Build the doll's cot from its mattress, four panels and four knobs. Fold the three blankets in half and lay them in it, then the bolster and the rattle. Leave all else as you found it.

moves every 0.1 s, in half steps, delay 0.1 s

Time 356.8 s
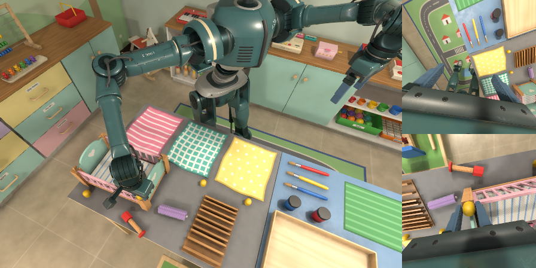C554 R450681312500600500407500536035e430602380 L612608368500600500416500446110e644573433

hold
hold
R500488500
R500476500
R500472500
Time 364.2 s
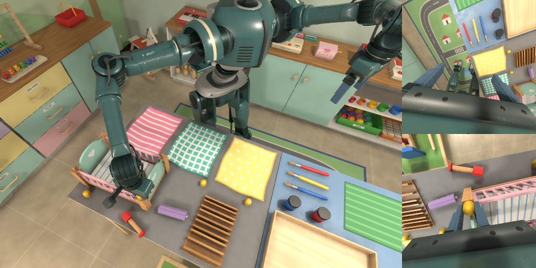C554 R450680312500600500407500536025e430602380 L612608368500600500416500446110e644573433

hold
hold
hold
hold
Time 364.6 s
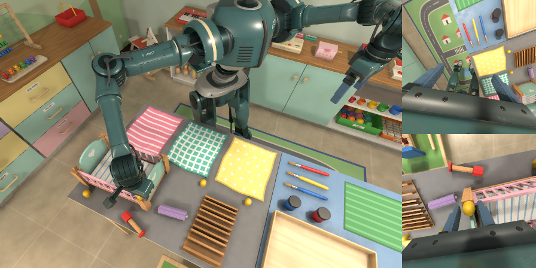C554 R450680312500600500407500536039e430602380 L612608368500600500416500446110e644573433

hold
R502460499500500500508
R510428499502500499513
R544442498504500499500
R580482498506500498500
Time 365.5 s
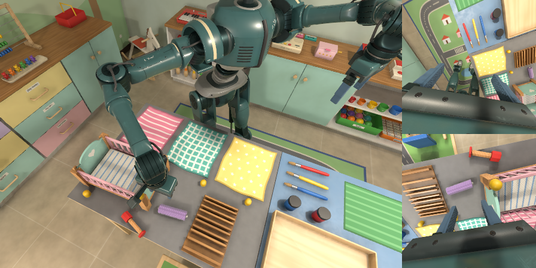C554 R472670311502600505407500536055e434605375 L612608368500600500416500446110e644573433

R601504498506500498500e540526455
R601504498506500498500
R599508498508500497500
R597516499508500497500
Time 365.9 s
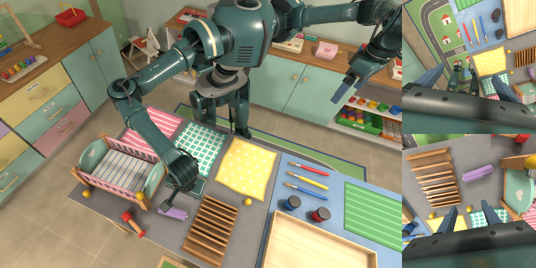C554 R494671311503599510407500536055e443612365 L612608368500600500416500446110e644573433

R597522499507500496500
R597528499507500496500
R595534500506500498500
R593536500506500498500
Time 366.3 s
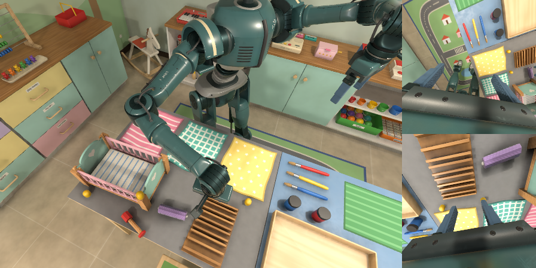C554 R514676311506599516407500536055e456618356 L612608368500600500416500446110e644573433

R591540501505500496500
R589544501503500497500
R584548505502500499500
R582552506
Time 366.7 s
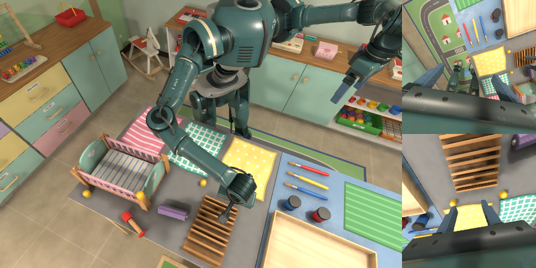C554 R536686311507598519407500536055e475626349 L612608368500600500416500446110e644573433

R575562508
R562564509
R536544507
R513516502
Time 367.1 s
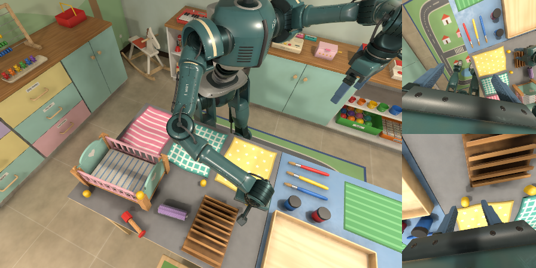C554 R548697313507598520407499536055e485631348 L613608368500600500416500446110e644573433

hold
hold
hold
hold
R510512509500500500496
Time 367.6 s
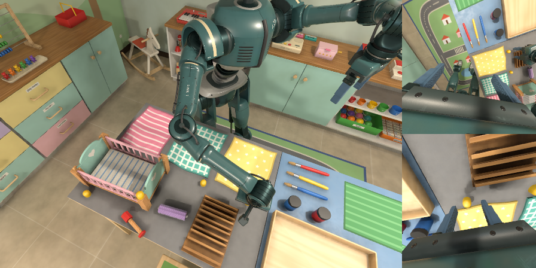C554 R549698313507598519407500536055e487632348 L612608368500600500416500446110e644573433

R518528517500500500492
R519538519
R511540513500500500497
R506544511
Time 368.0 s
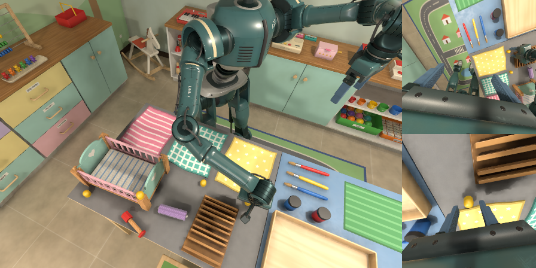C554 R552704316507598519407500536044e489634349 L613608368500600500416500446110e644573433

R503542508
R501528504
hold
hold
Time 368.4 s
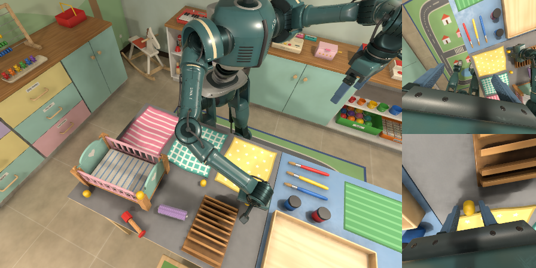C554 R553711317507598519407500536044e491638350 L612608368500600500416500446110e644573433

hold
R500500500500500500460
R500500500500500500460
R500500500500500500460
R500500500500500500466
hold
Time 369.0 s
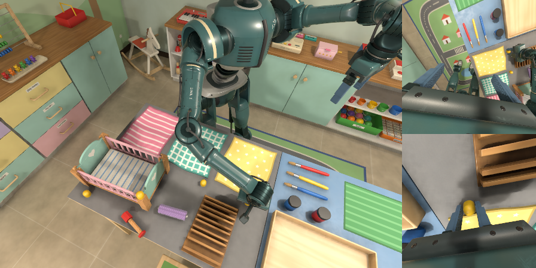C554 R553711317507598519407500536025e491638350 L612608368500600500416500446110e644573433

hold
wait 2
R500458500
R498420501
R485406505
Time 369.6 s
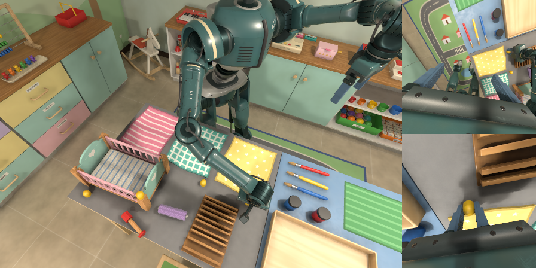C554 R553708317507598519407500536024e490637350 L612608368500600500416500446110e644573433

R468416513
R448430520e431462502
R432444529
R421458535
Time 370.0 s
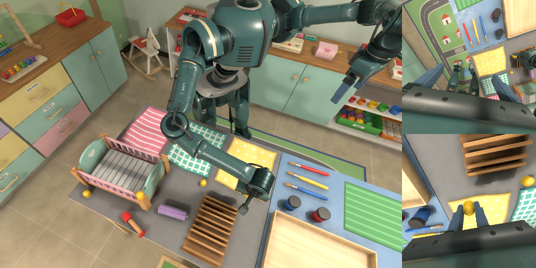C554 R546690319507598519407500536024e479629349 L613608368500600500416500446110e644573433

R415466537
R413470536
R415470535
R413472536
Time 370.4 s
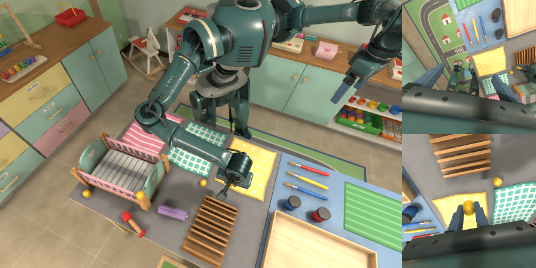C554 R529682327507598519407500536024e460622354 L612608368500600500416500446110e644573433

R411474537
R412476534502500499500
R412476532
R412476532
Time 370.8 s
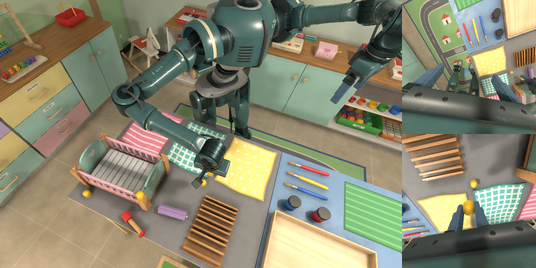C554 R510676335508598519407500536024e443614365 L612608368500600500416500446110e644573433

R410478533
R410480533
R410484533
R410488535e462452576
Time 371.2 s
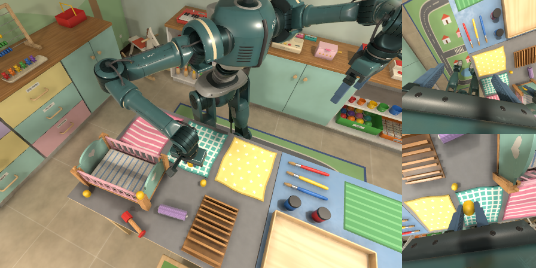C554 R491671341508598519407500536024e431602379 L612608368500600500416500446110e644573433

R410494539
R414506540
R420518538
R451516525
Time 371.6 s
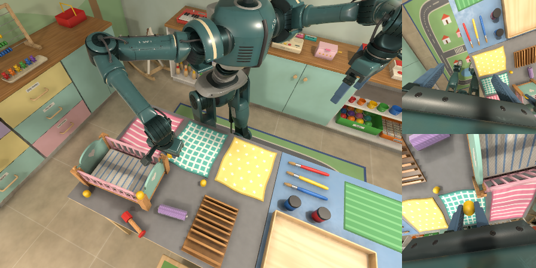C554 R472670349508598519407500536024e425592395 L612608368500600500416500446110e644573433

R482506508
hold
hold
hold
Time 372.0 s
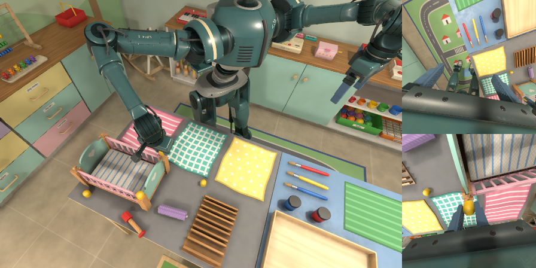C554 R466672352508598519407500536024e424589399 L612608368500600500416500446110e644573433

R499504498
R499510496
R497512497
R499512498
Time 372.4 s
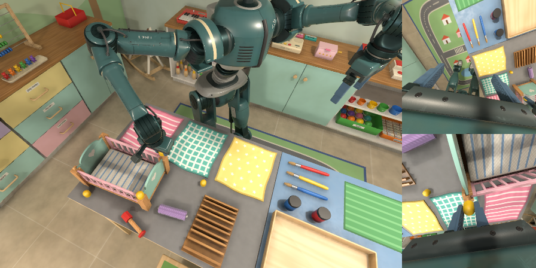C554 R466673352508598519407500536024e424589399 L612608368500600500416500446110e644573433

R499512498
R500514500
R500514500
R500512500
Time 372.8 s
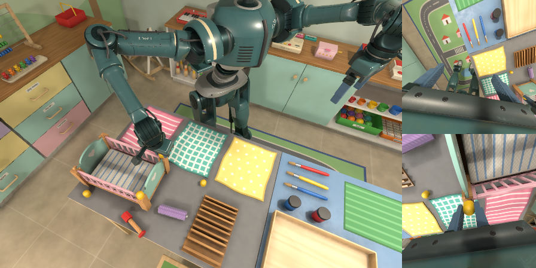C554 R465676352508598519407500536024e424590397 L612608368500600500416500446110e644573433

R500512500
R500512500
R500512500
R500512500
